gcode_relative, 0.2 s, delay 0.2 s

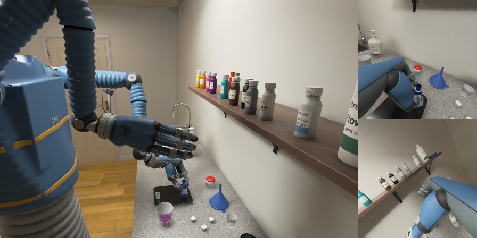R 649 -245 515, 81 43 -40, 50 -86 8, 154, tips 26 -17 196, 37 167 199, 7 168 200, -22 168 194. L 740 27 100, 42 -43 -80, -72 -70 0, 15, tips 27 -45 198, 29 -100 200, 11 -72 102, -18 -69 90. Camera 553 -909 781, 16 94 -29, 99 -17 0

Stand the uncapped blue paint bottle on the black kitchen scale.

T2 G91 G1 X-0.2 Y0.4 Z-3.1 A0.0 B0.0 C0.0 S0.6
